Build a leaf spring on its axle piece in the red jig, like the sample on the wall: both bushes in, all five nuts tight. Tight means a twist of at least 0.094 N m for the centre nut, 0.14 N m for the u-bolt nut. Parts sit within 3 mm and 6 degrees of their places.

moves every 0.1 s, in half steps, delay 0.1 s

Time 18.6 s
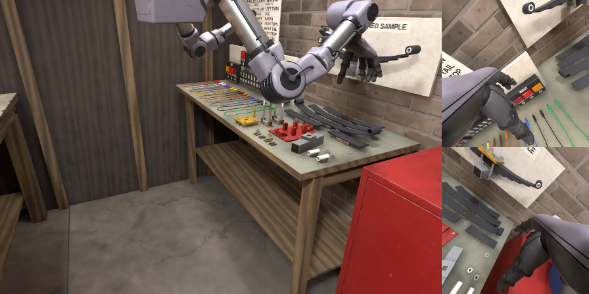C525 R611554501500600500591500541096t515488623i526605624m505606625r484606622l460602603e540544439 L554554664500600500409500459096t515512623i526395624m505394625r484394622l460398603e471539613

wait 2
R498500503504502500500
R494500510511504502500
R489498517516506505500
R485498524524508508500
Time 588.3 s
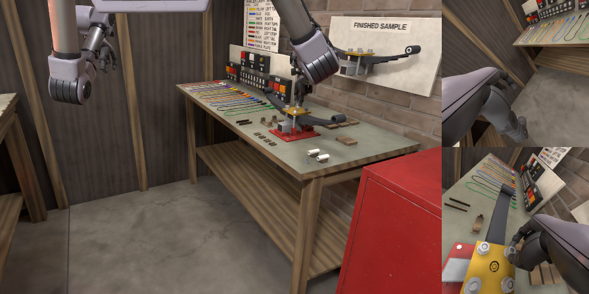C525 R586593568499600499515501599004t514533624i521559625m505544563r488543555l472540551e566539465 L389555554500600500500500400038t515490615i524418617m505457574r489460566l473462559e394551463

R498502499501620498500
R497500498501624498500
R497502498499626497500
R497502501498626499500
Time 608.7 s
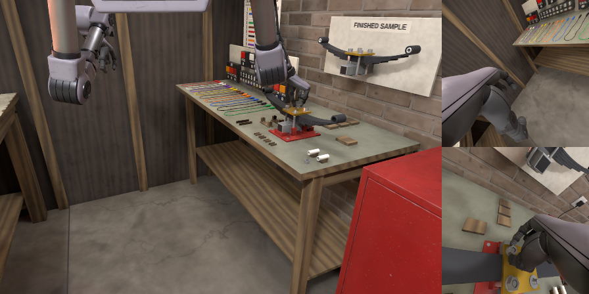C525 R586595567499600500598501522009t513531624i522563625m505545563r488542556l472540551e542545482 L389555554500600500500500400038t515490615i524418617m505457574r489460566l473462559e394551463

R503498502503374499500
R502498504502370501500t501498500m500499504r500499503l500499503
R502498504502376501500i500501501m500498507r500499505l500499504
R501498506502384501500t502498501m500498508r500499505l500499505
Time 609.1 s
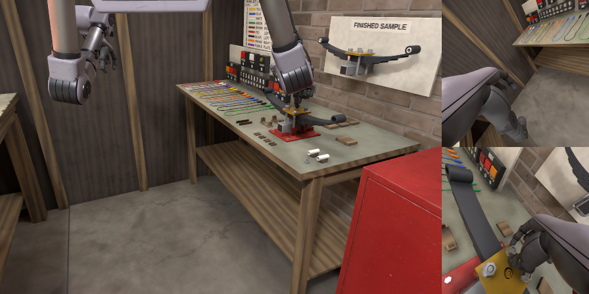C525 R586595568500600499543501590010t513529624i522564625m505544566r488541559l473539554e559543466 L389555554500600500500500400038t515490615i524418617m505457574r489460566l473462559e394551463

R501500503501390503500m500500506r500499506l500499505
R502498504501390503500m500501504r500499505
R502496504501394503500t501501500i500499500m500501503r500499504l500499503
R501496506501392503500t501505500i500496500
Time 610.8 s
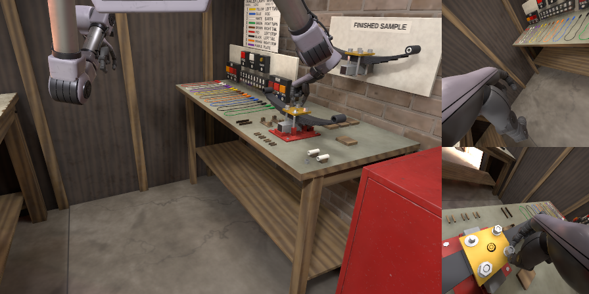C525 R586594569500600499420500560004t514533624i522559626m505544566r489540559l473537554e572528488 L389555555500600500500500400038t515490615i524418617m505457574r489460566l473462559e394551463

R504502498498568499500m500501499r500501499
R502502494500598500500r500501500l500501500
R497502493502606501500m500500501r500501501
R496502495502606501500t502506498i499493498l500501500
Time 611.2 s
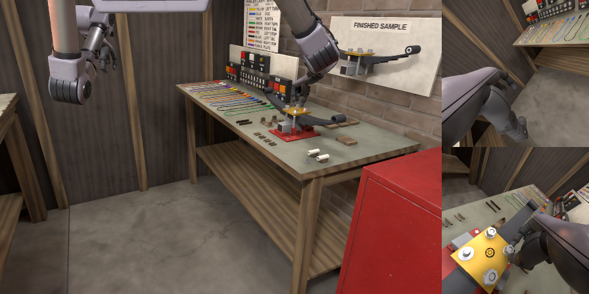C525 R587594569500600498458502591003t514534624i522559625m505545565r488541557l473539553e573533471 L389555555500600500500500400038t515490615i524418617m505457574r489460566l473462559e394551463

R495502497502608501500t503508498i499491497m500500499r500501499l500501499
R493502496503608499500t504510497i499490497
R492502497503612499500t505511497i499490496m500501498r500501498l500501499
R492500497501622498500t505510497
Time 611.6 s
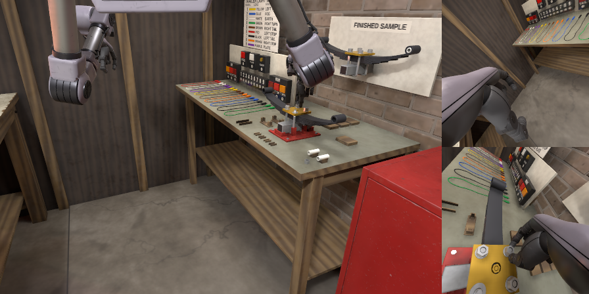C525 R587595568499600499523501597002t513534624i521558625m505545564r488543557l472540552e564540466 L389555554500600500500500400038t515490615i524418617m505457574r489460566l473462559e394551463

R491500499501626498500t505508498i499492497l500500499
R489500503501628498500l500500499
R490500505501626498500
R490500505500628500500t506509497
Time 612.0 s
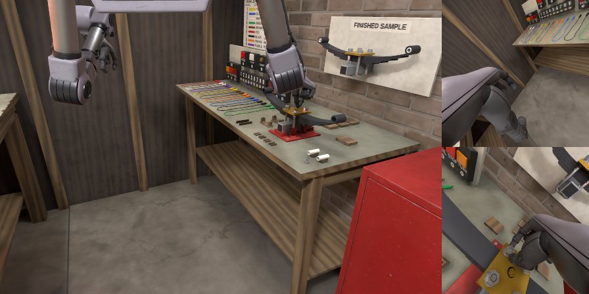C525 R587595567498600500589501546002t512534624i521558625m505545563r488543556l472540551e547546475 L389555554500600500500500400038t515490615i524418617m505457574r489460566l473462559e394551463

R490500508498626499500
R491498511498628499500t507508498
R494496510499596497500t503504499i499496499
R496496510499546497500t500500501i500499500
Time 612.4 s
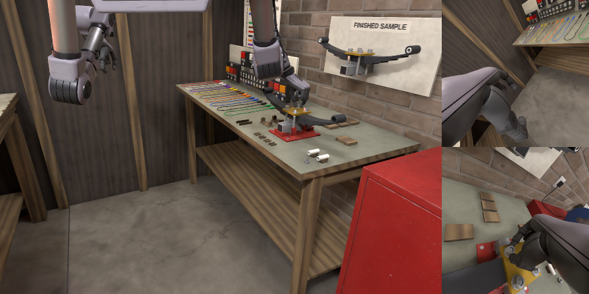C525 R585595567500600501586501449002t512535623i522559625m505545563r488543556l472540551e538536503 L389555554500600500500500400038t515490615i524418617m505457574r489460566l473462559e394551463

R498498506500482500500t500498500i500499499
R501500506499424502500i500499499
R502502501500388500500t501499500i500498499
R503500502500376500500t501498500i500499499
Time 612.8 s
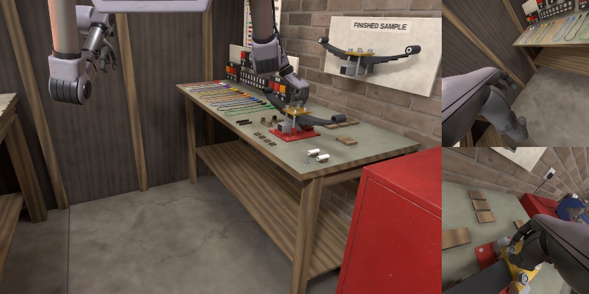C525 R585595567499600500596501471006t511532624i522562625m505545563r488543556l472540551e539542493 L389555554500600500500500400038t515490615i524418617m505457574r489460566l473462559e394551463

R504498500500374500500t500496500i500501499
R504498500502372501500t500496500i500502500
R503500502502374501500t500497500i500502500m500500501
R502500504502372501500t502499500i500502500m500499505r500498504l500499504
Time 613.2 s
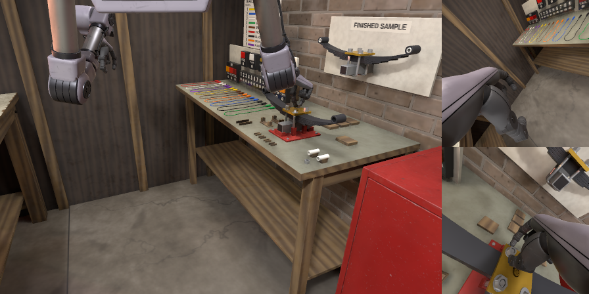C525 R586595568499600499588501547010t512529624i522562625m505545563r488543556l472540551e546546476 L389555554500600500500500400038t515490615i524418617m505457574r489460566l473462559e394551463

R501500503502376501500i500502500m500498507r500497506l501497505
R501498503503384502500t502500501i500502501m500498508r500497507l501498506
R501498503502390504500m500500506r500499505l500499504
R501496503501392503500t501500500r500500504l500500503
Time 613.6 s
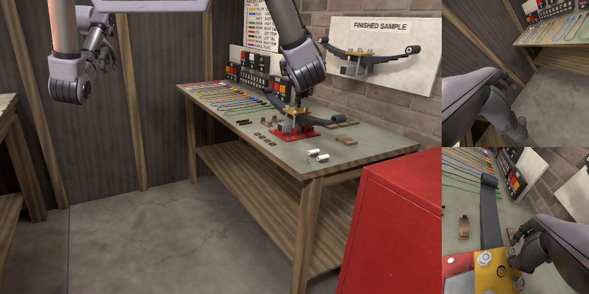C525 R586595568501600499511501599012t514528624i522565625m505543571r489540563l473538556e567538466 L389555554500600500500500400038t515490615i524418617m505457574r489460566l473462559e394551463

R500496504501390503500t501502500i500499500m500501503r500500503l500500503
R500498504500390504500t501506500i500495500
R498498503498390503500t501505500i500494500m500500501l500500501
R495496504500420504500t500505500
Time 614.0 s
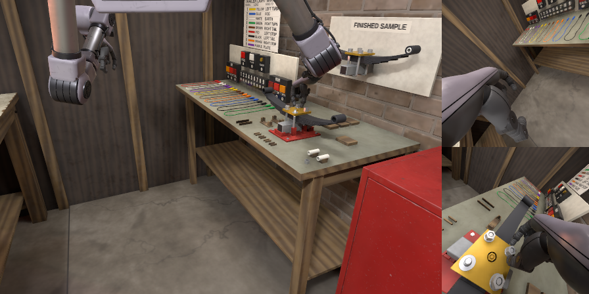C525 R586595569501600499446502584010t515529625i522564626m505544574r489540566l473538559e573531476 L389555554500600500500500400038t515490615i524418617m505457574r489460566l473462559e394551463

R496498502500460504500t501504498i500495498m500500499r500500499
Rt501510497i499492497m500500497r500500497l500500498
R500500500499502502500t501513496i499489496
R500500500498538499500t501509497i499492497m500500497r500500497l500500497
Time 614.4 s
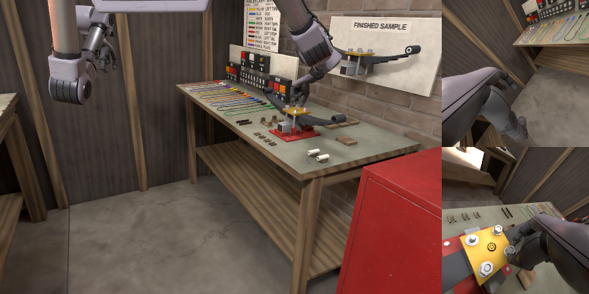C525 R586595569500600499419500559004t515533624i522560625m505544573r489540564l473538559e572528488 L389555554500600500500500400038t515490615i524418617m505457574r489460566l473462559e394551463

R503500499498582499500t501505499i499496499m500500497r500500497
R500500496500606500500t502506498i499495498m500500497l500500498
R500500496502608501500t503507498i500493498m500500497r500500497l500500498
R498502496503606499500t503509498i499491497m500500497r500500497l500500498
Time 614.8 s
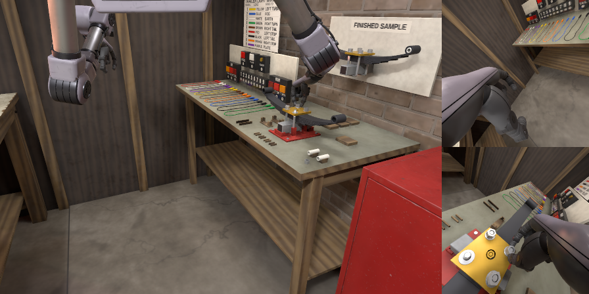C525 R587595569500600498464502593004t514533624i522560625m505544569r489540561l473538556e572534470 L389555554500600500500500400038t515490615i524418617m505457574r489460566l473462559e394551463

R497500498503606499500t503511497i499490496m500500497l500500498
R497500498503610499500t503513497i499488496m500500497r500501498l500501498
R498502499501616498500t504514496m500500497r500501498l500501498
R497500498501622498500i499488496m500500497l500501498
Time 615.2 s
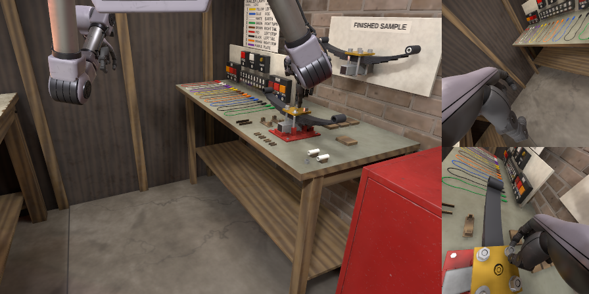C525 R587595568498600499529501596004t513533624i522559625m505544566r489540558l473538554e563541465 L389555554500600500500500400038t515490615i524418617m505457574r489460566l473462559e394551463

R496500500501626498500m500501498r500501499l500501498
R494502498499628497500t504513496i499489496
R494502501498628499500
R493500503498626499500t505511496i499490496r500502499l500501499
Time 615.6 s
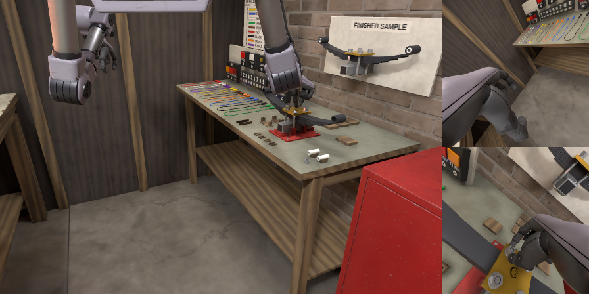C525 R586595567498600501596501528004t513534624i522559625m505545563r488541557l472539551e543545482 L389555554500600500500500400038t515490615i524418617m505457574r489460566l473462559e394551463

R493500503498628499500
R493500503497624498500t504509498i499492497
R493498503497584498500t502503499i500497499r500499500
R494498501498538499500t499500500i500499500r500498501l500499501
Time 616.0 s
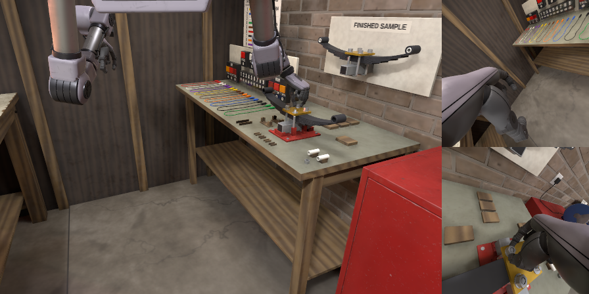C525 R585595567500600502589501454004t513534623i522559625m505545563r488543556l472540550e538538500 L389555554500600500500500400038t515490615i524418617m505457574r489460566l473462559e394551463

Rt500499500i500499500
R499500502t500499500i500499500
Rt500498500i500500499
Rt500497500i500502499
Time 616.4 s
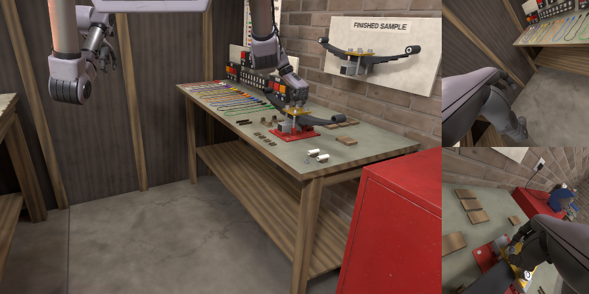C525 R585595567501600502580501440006t512532624i522561626m505545563r488541557l472539551e538534506 L389555554500600500500500400038t515490615i524418617m505457574r489460566l473462559e394551463

Rt500496500i500504499
R500498500
R500480493t501498500i500502500m500499502r500500501l500500501
R499462478500496500500t502499501i500500501m500499505r500499505l500499504
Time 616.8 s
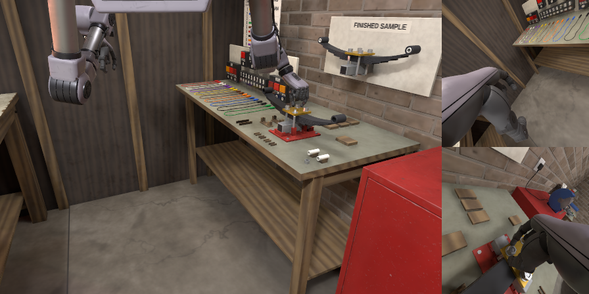C525 R585595568500600501580501440011t512529624i522565625m505545563r488541557l472539551e537534506 L389555554500600500500500400038t515490615i524418617m505457574r489460566l473462559e394551463

R497470437497492501500i500500501m500498507r500499505l500499505
R491492395497486501500m500499507r500499506l500499505
R488504369497484501500t501500500m500500506r500500505l500499504
R487502367497482501500r500500504
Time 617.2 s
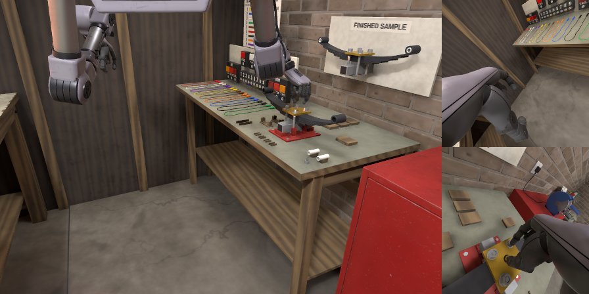C525 R583589552500600501584500445012t514528625i522565626m505543571r489540563l473538557e541545483 L389555554500600500500500400038t515490615i524418617m505457574r489460566l473462559e394551463

R490498366497482501500m500500503l500500502
R489500368499482502500t500499500i500501500l500500501
R489498363499482502500m500500501
R487498362497482501500
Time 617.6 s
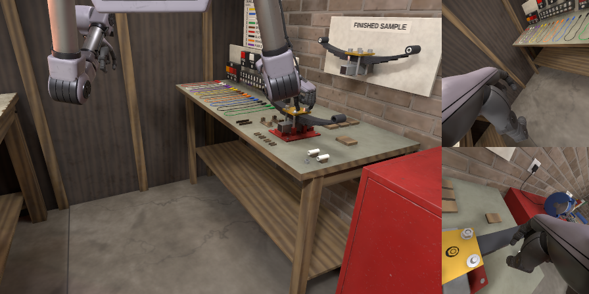C525 R581589528500600501589500455012t515528624i522565626m505543574r489540566l473538559e545549459 L389555555500600500500500400038t515490615i524418617m505457574r489460566l473462559e394551463

R487502362498482499500
R489510368497482501500
R491538386499486502500
R493570406499488502500
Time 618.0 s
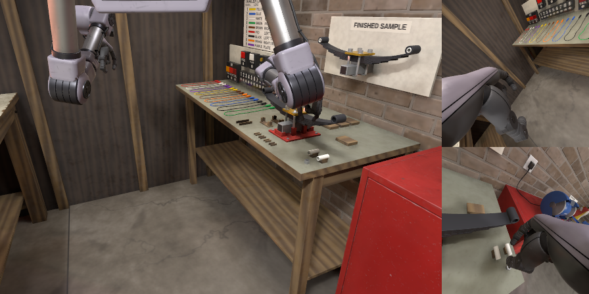C525 R578590497501600500595499469013t514527625i522566626m505543574r489540566l473538559e550539421 L389555554500600500500500400038t515490615i524418617m505457574r489460566l473462559e394551463

R494598442
R497610475
R500592500
R500566500
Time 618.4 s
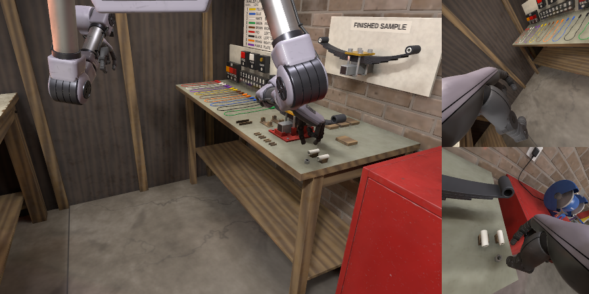C525 R577607487500600499596500473013t514527625i522566626m505543574r489540566l473538559e544539415 L389555554500600500500500400038t515490615i524418617m505457574r489460566l473462559e394551463

R501536498
R501514498
R502504501
hold
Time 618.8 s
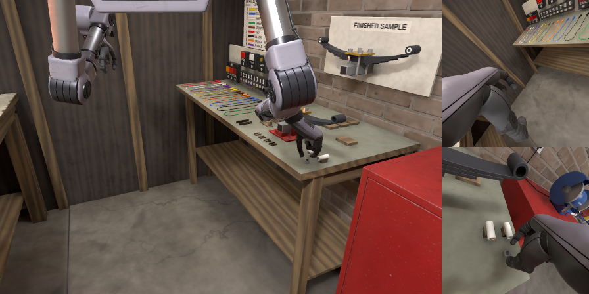C525 R578617487500600499596500472013t514527625i522566626m505543574r489540566l473538559e541541418 L389555554500600500500500400038t515490615i524418617m505457574r489460566l473462559e394551463

hold
hold
hold
R500518500500506500500
R500534500501510498500
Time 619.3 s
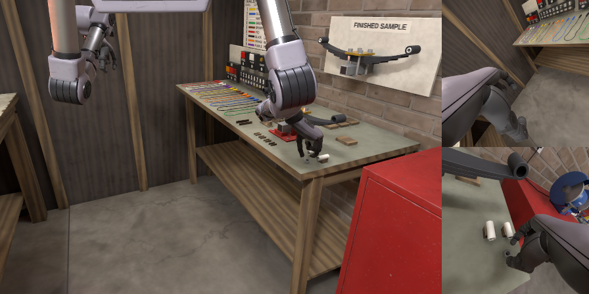C525 R578618487500600499596500471013t514527625i522566626m505543574r489540566l473538559e541542419 L389555554500600500500500400038t515490615i524418617m505457574r489460566l473462559e394551463

R499528502501508498500
hold
hold
hold
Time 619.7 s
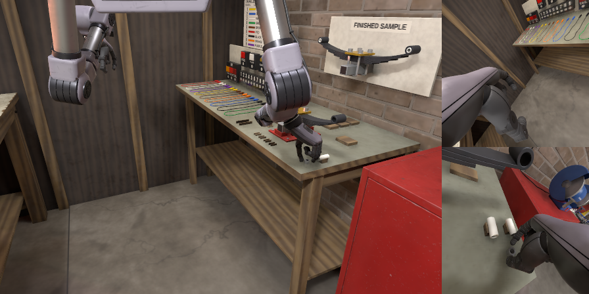C525 R578622487501600500595499468013t514527625i522566626m505543574r489540566l473538559e539543421 L389555554500600500500500400038t515490615i524418617m505457574r489460566l473462559e394551463

hold
R500504500
R499506502
R499508502
R498506499t501500500
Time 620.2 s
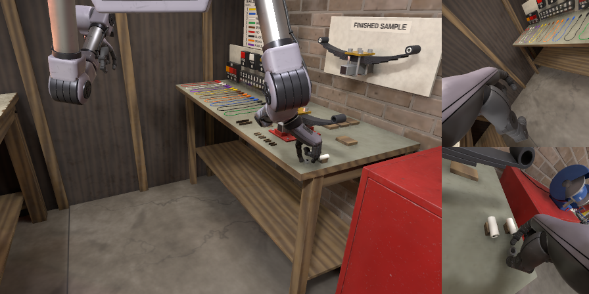C525 R578622487501600500595499468013t514527624i522566626m505543574r489540566l473538559e539543421 L389555554500600500500500400038t515490615i524418617m505457574r489460566l473462559e394551463

R500500500
hold
R500500500
hold
hold
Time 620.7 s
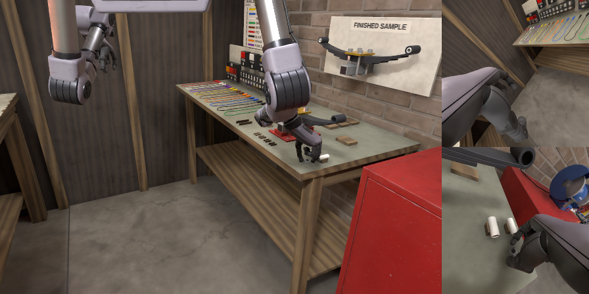C525 R578622487501600500595499468013t515527624i522566626m505543574r489540566l473538559e539543421 L389555554500600500500500400038t515490615i524418617m505457574r489460566l473462559e394551463

hold
Rt500504500i500496500
Rt500505500i500495500
Ri500495500
Rt500505500i500495500
Rt500505500i500495500
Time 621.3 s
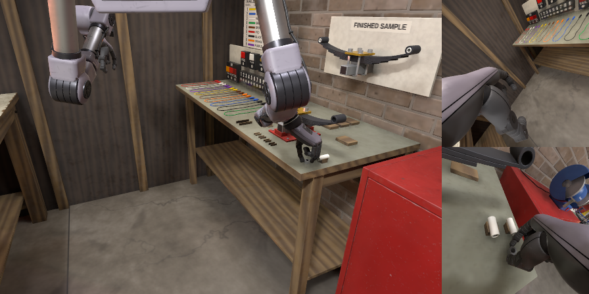C525 R577622487501600500595499468007t515531625i522562626m505543574r489540566l473538559e539543421 L389555554500600500500500400038t515490615i524418617m505457574r489460566l473462559e394551463

Rt500501500i500499500
Rt500506498i499494498m500500499
Rt501511496i499489495m500500497r500500497l500500498
Rt502515495i499485494
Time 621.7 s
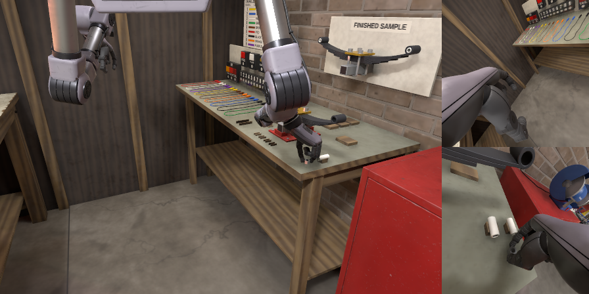C525 R578622487501600500595499468004t515533624i522559626m505543573r489540565l473538559e539543421 L389555554500600500500500400038t515490615i524418617m505457574r489460566l473462559e394551463

Rm500500497r500500497l500500497
Rm500500497r500500497
Rm500500497l500500498
Rm500500497r500500497l500500498
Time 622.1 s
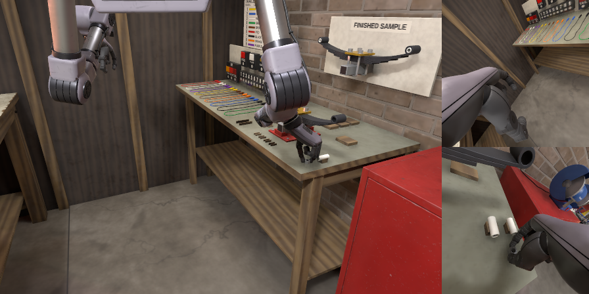C525 R578622487501600500595499468003t514533624i521559625m505543570r489540562l473538556e539543421 L389555554500600500500500400038t515490615i524418617m505457574r489460566l473462559e394551463

hold
Rm500500497r500501497l500500498
R500484500
R499454497m500500497r500501498l500501498
R499418497
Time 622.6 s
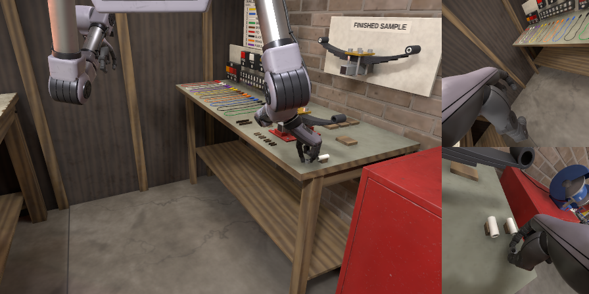C525 R577620487501600500595499468003t514533624i521559625m505543566r488541558l473538554e540542419 L389555555500600500500500400038t515490615i524418617m505457574r489460566l473462559e394551463

R500386500m500501498r500501498l500501498
R496370510499498502500
R491370522499494502500
R480398551500486500500t504514496m500501499r500501500l500501499
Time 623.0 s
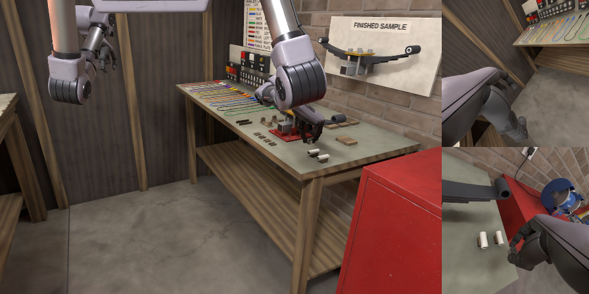C525 R577600488500600500595500468004t514533624i521559625m505544564r488542556l473539552e546538415 L389555554500600500500500400038t515490615i524418617m505457574r489460566l473462559e394551463

R470442590500474500500
R460476616499468502500
R455492632500464500500
R454496637500462500500
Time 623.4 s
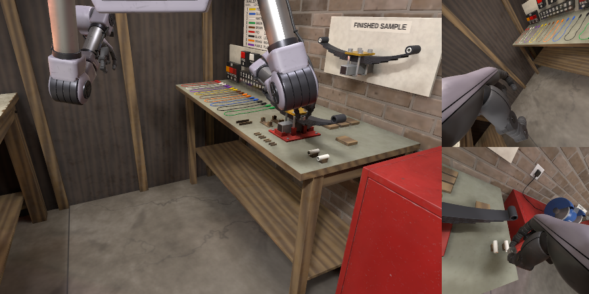C525 R570585507500600500599500487004t515533624i521559625m505545563r488543556l472540551e537548432 L389555554500600500500500400038t515490615i524418617m505457574r489460566l473462559e394551463

R453498636500462500500
R458500627501454498500
R462502613501442498500
R476502587500430500500
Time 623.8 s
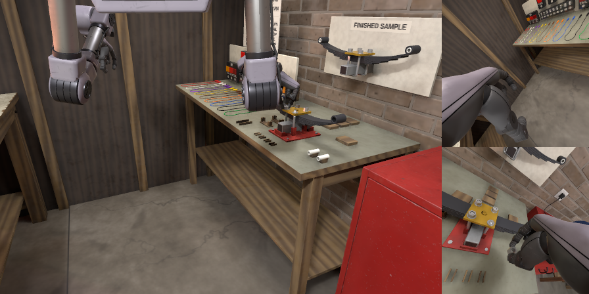C525 R561585534500600499599500517004t515533624i521559625m505545563r488543556l472540551e525552452 L389555555500600500500500400038t515490615i524418617m505457574r489460566l473462559e394551463

R493502564502422501500
R508504540503420502500
R514502523503418502500
R517500511502418501500
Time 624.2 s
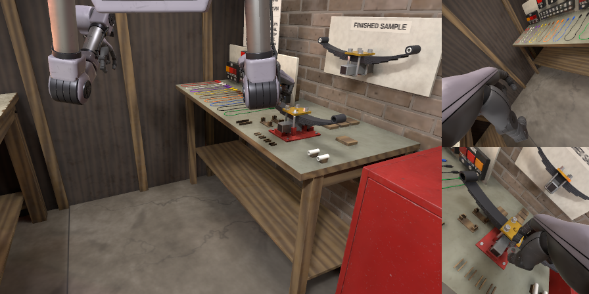C525 R560585546500600499575501566004t515533624i521559625m505545563r488543556l472540551e535551449 L389555554500600500500500400038t515490615i524418617m505457574r489460566l473462559e394551463

R518498505502420501500
R522498502502418501500
R523498500502418501500
R523500500501416503500
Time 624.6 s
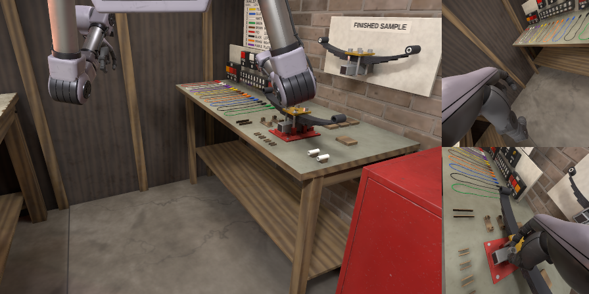C525 R564585548501600499535500594004t515533624i521559625m505545563r488543556l472540551e552545444 L389555554500600500500500400038t515490615i524418617m505457574r489460566l473462559e394551463

R523500500501418503500
R523498500501418503500
R523498498501420503500
R524498499500418504500
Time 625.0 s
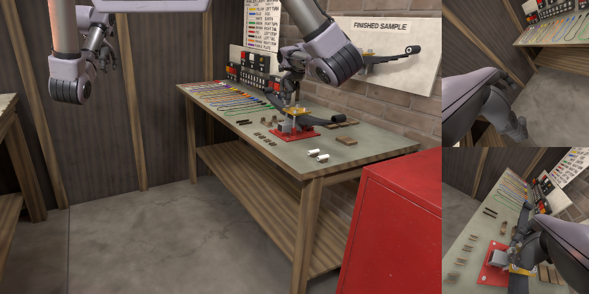C525 R569585548502600500469500595004t515533624i521559625m505545563r488543556l472540551e581527446 L389555554500600500500500400038t515490615i524418617m505457574r489460566l473462559e394551463

R526498500498420503500
R525498502499420502500
R524498503499418502500
R521498504499416502500
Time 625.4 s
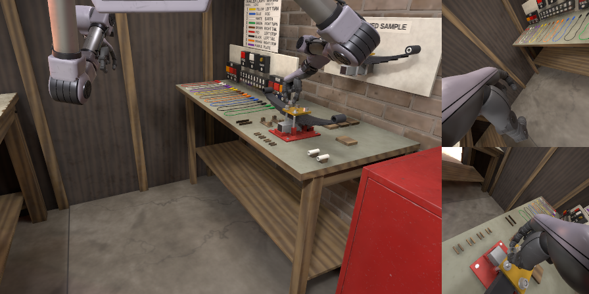C525 R574585548501600501423500564004t515533624i521559625m505545563r488543556l472540551e586522458 L389555554500600500500500400038t515490615i524418617m505457574r489460566l473462559e394551463

R519498503499418502500
R517504499499432502500
R511514497497458501500t505515495l500501500
R505520496496480500500
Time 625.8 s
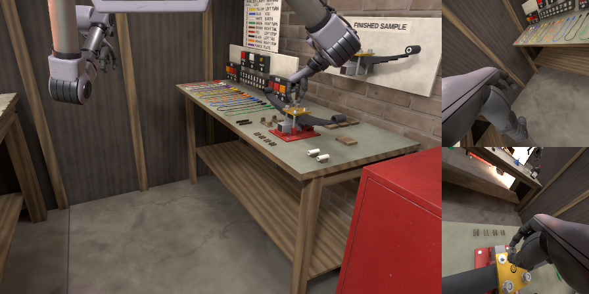C525 R578585549500600502401499517004t515533624i521559625m505545563r488543556l472540551e580526472 L389555555500600500500500400038t515490615i524418617m505457574r489460566l473462559e394551463

R500514496
R501506498
R501504498
R500502500500500500500t503514496
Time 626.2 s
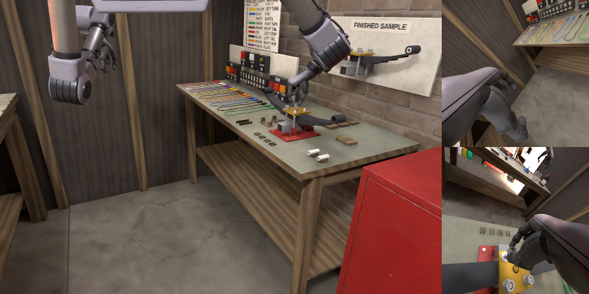C525 R578588549500600500401500512004t516533624i522559625m505545563r488543556l472540551e579527474 L389555554500600500500500400038t515490615i524418617m505457574r489460566l473462559e394551463

R500500500
hold
R501500498
hold
Rt502515495
hold
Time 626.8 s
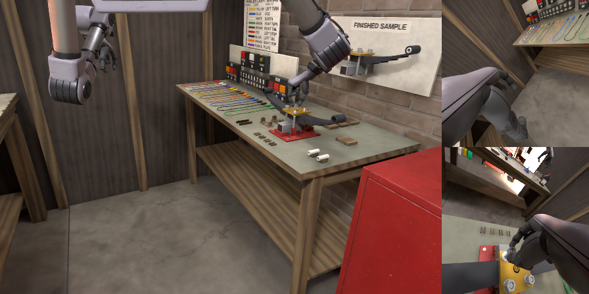C525 R578588549500600500401500512004t516533624i522559625m505545563r488543556l472540551e579527474 L389555554500600500500500400038t515490615i524418617m505457574r489460566l473462559e394551463

R500502500
R501508503
R501510506497500501500
R501512506
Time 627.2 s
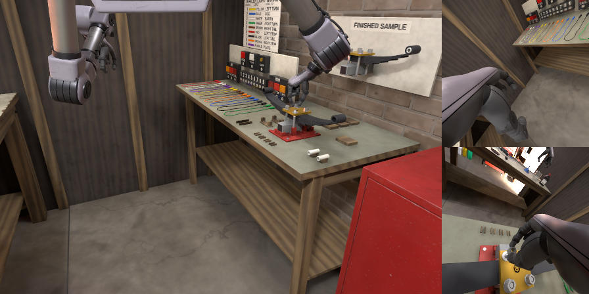C525 R578589549500600500401500512004t515533624i522559625m505545563r488543556l472540551e578528475 L389555554500600500500500400038t515490615i524418617m505457574r489460566l473462559e394551463

R501512506
R501514503498500499500
R501512503
R499510502
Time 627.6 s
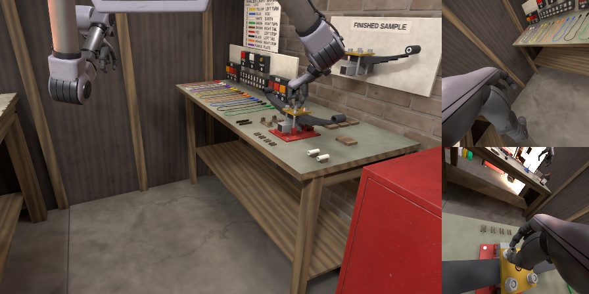C525 R578592550500600498401500512004t515533624i522559625m505545563r488543556l472540551e575529478 L389555554500600500500500400038t515490615i524418617m505457574r489460566l473462559e394551463

R498510499
R498510499
R499508502
R500500500
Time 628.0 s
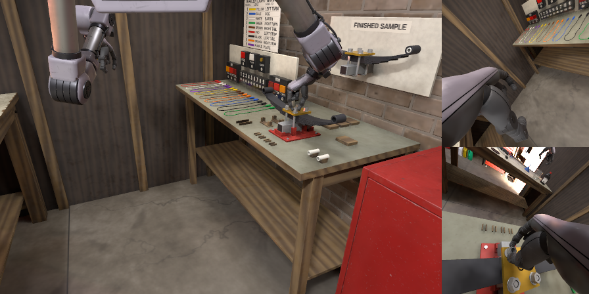C525 R578593550500600498401500512004t515533624i522559625m505545563r488543556l472540551e575529478 L389555554500600500500500400038t515490615i524418617m505457574r489460566l473462559e394551463

R500498500
hold
R499500502
hold
hold
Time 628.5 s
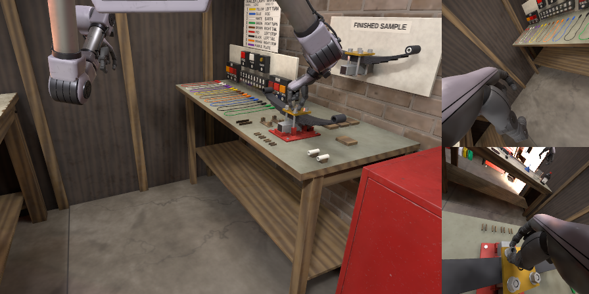C525 R578593550500600498401500512004t515533624i522559625m505545563r488543556l472540551e575529478 L389555554500600500500500400038t515490615i524418617m505457574r489460566l473462559e394551463

R501500503500550500500
R503500502500598500500t503513496i499488496
R504500498500616500500t502512496i499489496
R503500499502616501500t503511497
